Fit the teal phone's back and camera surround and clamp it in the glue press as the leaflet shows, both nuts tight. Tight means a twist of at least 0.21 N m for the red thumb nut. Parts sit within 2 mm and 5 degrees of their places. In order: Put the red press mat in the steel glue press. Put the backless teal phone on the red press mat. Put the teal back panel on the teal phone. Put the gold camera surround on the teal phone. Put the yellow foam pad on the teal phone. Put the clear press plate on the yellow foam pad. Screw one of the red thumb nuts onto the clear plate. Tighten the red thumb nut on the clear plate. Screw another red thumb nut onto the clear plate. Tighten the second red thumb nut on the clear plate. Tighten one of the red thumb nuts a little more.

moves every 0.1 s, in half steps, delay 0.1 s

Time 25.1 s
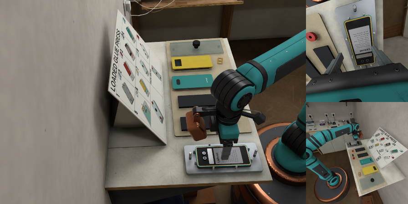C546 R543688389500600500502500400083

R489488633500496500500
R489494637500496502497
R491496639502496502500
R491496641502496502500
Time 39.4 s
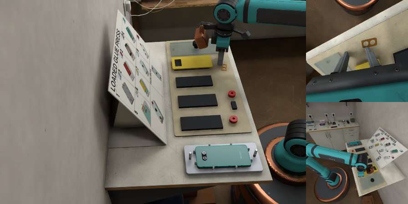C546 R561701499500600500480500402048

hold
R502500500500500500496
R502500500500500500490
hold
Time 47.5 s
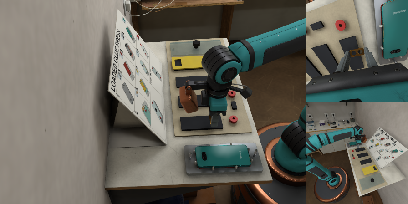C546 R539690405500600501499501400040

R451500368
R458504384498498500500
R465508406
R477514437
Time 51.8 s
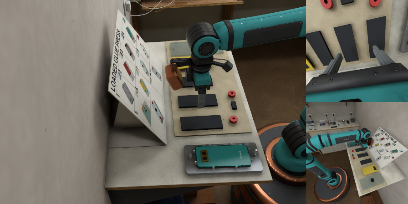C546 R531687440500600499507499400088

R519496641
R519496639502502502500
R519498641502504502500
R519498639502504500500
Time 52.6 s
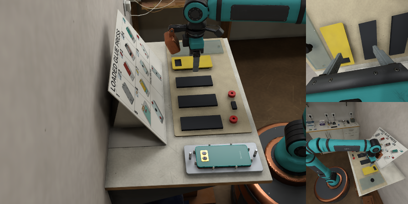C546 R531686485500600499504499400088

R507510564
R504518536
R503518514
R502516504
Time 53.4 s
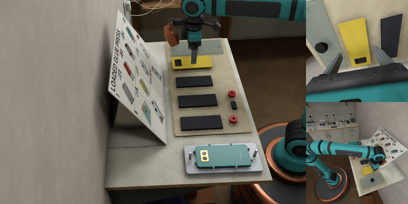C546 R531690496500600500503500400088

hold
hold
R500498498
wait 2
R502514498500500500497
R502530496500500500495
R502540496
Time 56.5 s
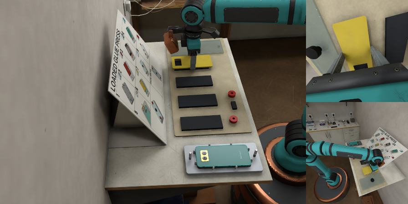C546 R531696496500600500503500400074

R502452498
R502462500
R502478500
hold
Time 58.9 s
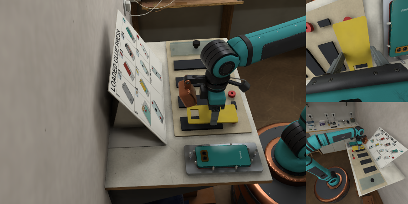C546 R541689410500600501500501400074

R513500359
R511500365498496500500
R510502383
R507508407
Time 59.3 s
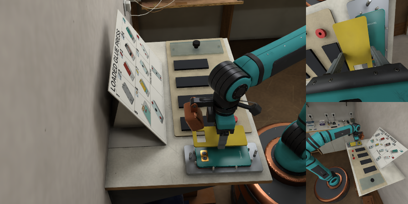C546 R543689388500600501501501400074

R505516440
R504520466
R503518486
R502514496
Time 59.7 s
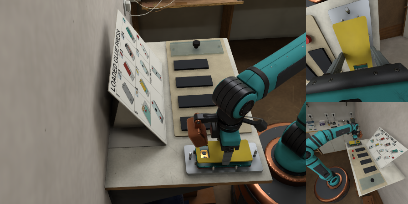C546 R544693380500600500502500400074

R502508500
hold
hold
hold
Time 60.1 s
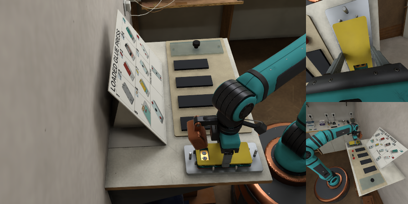C546 R544694380500600500501500400074

hold
hold
hold
R504498504
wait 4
R502502500
R502508500
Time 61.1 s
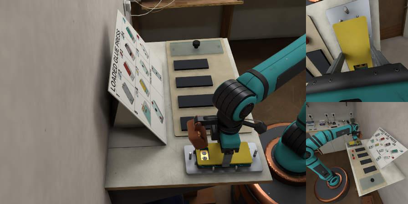C546 R544694380500600500501500400074

R502510500
R502508502500500500514
R502504502500500500509
hold
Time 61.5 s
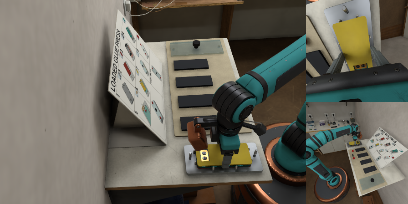C546 R544696380500600500501500400086

hold
hold
hold
R504478502
R502458506500500502503
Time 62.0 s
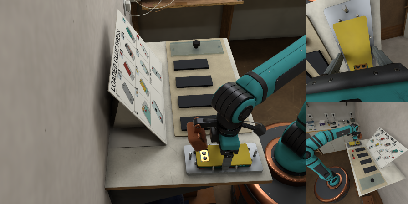C546 R544696380500600500501500400083

R503444522
R504446544500500500490
R504458580500498500500
R506474610500498500491
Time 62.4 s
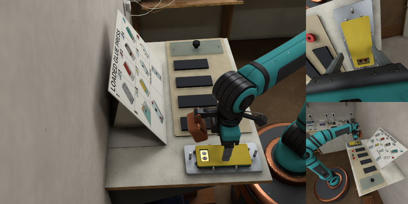C546 R544688386500600500502500400076

R507486632500498500500
R507492640500498500495
R508494644
R508496646500498500495
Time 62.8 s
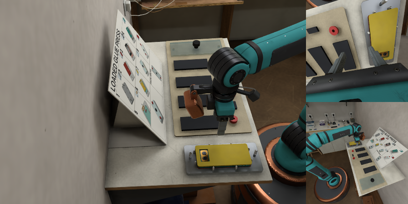C546 R543686408500600499503499400066

R508496646
R508496646502496500496
R508498646
R510498646502496502495
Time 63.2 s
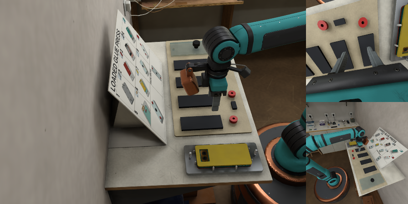C546 R542686432500600499504499400057

R510498644
R512496644502498502496
R512496646504498500500
R512496646
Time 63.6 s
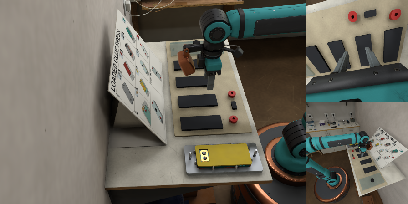C546 R541685455500600499506499400048

R512496646
R512498646
R512498646502502500500
R512498646
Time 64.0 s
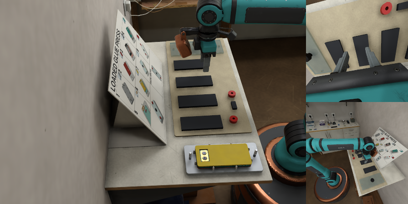C546 R540685479500600499506499400048

R512498644
R510496644502502500500
R510498644
R509498640502504500500
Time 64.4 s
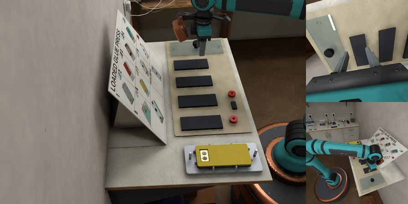C546 R539685502500600499505499400048

R509500624
R507504600
R506512568
R504518540
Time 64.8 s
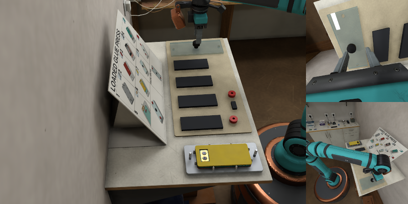C546 R538686520499600499503499400048

R501518518
R500514506
R500508500
R502504498
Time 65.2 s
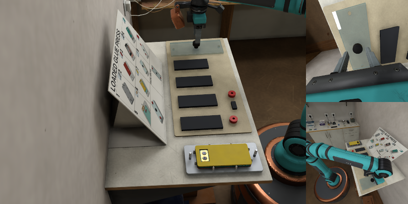C546 R538689522500600499503499400048

hold
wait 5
R500498496
hold
hold
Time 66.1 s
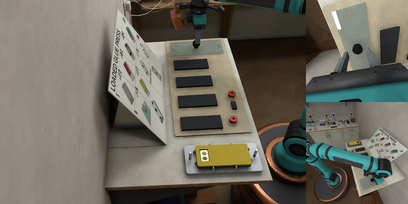C546 R538689522500600500503500400048

hold
hold
R502514498500500500496
R502530498500500500494
R502538498
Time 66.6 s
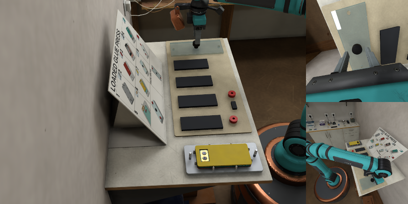C546 R538691522500600500503500400042

R502536498
R502526498
R500516498
R500508498
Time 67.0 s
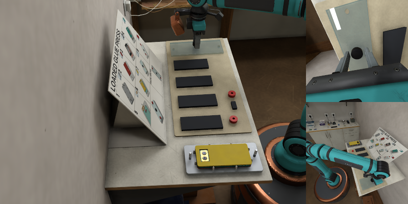C546 R538696522500600500503500400042

R502502498500500500503
hold
R502498498500500500480
hold
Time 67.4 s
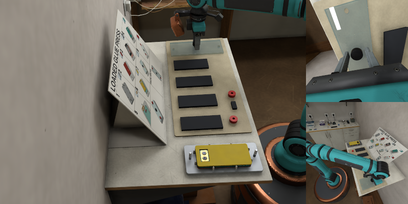C546 R538697522500600500503500400035

hold
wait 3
R502480500502500500490
R502460500
R502436498
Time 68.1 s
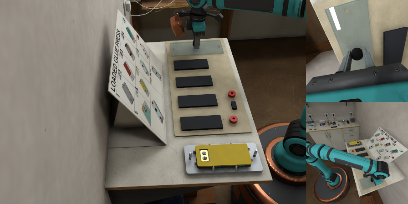C546 R538696522500600500503500400031

R502422498
R502428498
R502444500
R502466500
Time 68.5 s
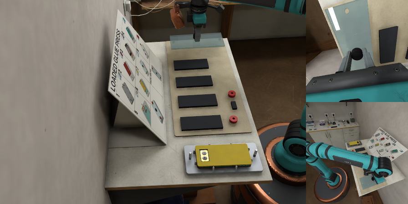C546 R538685522500600500503500400031

hold
hold
hold
hold
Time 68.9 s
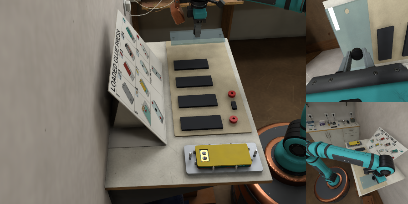C546 R538682522500600500503500400031

R501496476
R499496450500502500500
R497496412
R496496384
R497494364498502500500
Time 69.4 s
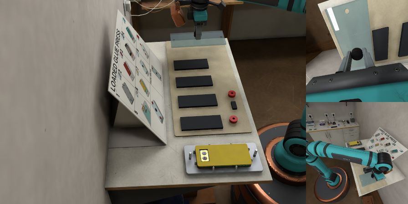C546 R538682513500600500502500400031

R498494356
R498496356498504502500
R498496356
R498496356
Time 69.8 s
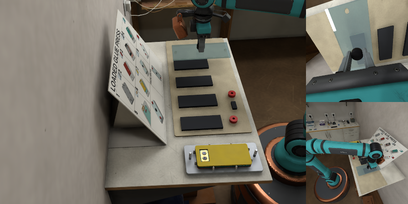C546 R539682490500600500501500400031

R500494354498502500500
R500496354498502500500
R500496354498504500500
R500494356
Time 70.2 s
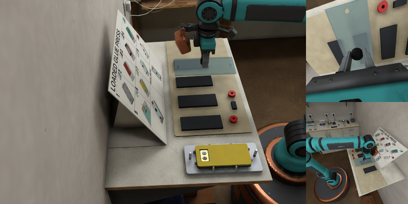C546 R540682467500600501500501400031

R502494356
R502494356498502500500
R504496356
R502496354498500500500
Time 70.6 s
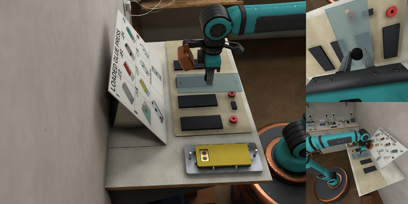C546 R541681443500600501498501400031

R504496354
R504496354498498500500
R504496356498498500500
R502496356498496500500
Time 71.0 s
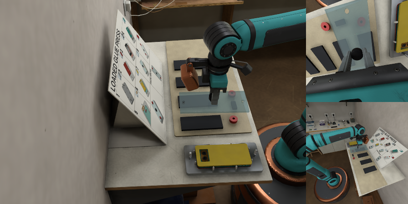C546 R542681420500600501499501400031

R502494356
R500496358498496500500
R501496362
R502500380
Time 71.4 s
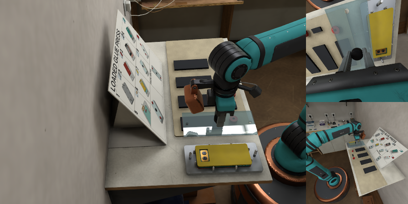C546 R544681396499600501501501400031

R501504402498498498500
R501512436
R500518464
R501518486
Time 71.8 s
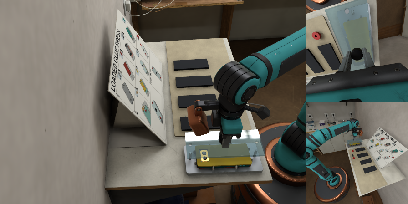C546 R544682381500600500502500400031

R502514496
hold
R502502500
hold
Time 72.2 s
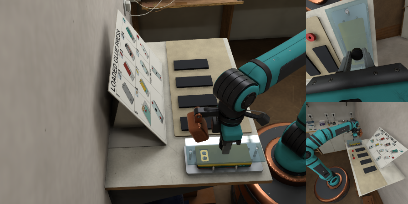C546 R544685380500600500502500400031

hold
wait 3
R504496504
hold
hold
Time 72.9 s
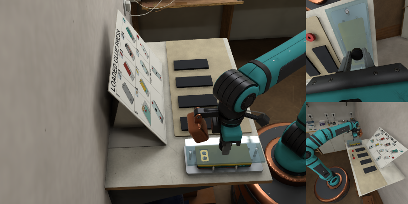C546 R544685380500600500502500400031

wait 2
R504500502
R504506502
R504514502
R502518502
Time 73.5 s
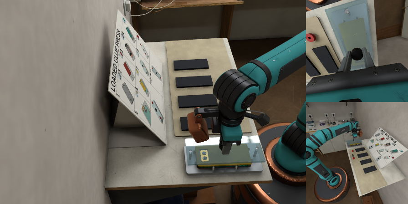C546 R545686380500600500502500400031

R502518502
R502514502
R504510502
R504506500500500502515
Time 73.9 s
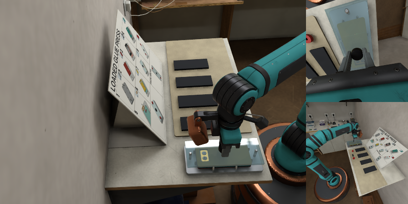C546 R544690380500600500502500400031

R502502500500500502509
R502500500
R502500502500500500500
hold
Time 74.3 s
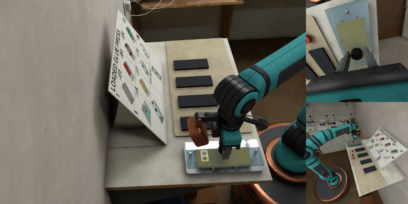C546 R544690380500600500502500400040

hold
hold
R502476500
R504456502500498500500
R509442512500488500500
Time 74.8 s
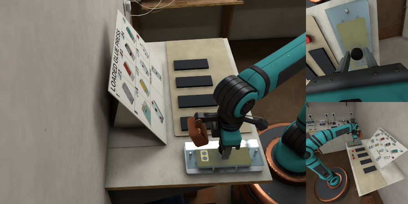C546 R544689380500600500502500400040

R515446525500472500505
R527464551500442500500
R542484572500414500500
R561504587500392500500
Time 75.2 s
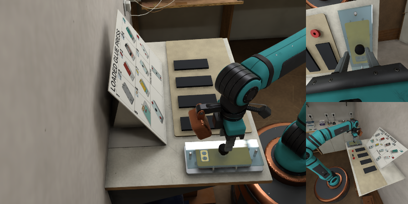C546 R546682385500600500522500402045

R581516586500382500500
R600524577500380500500
R613526560502384500503
R610526536502400500500
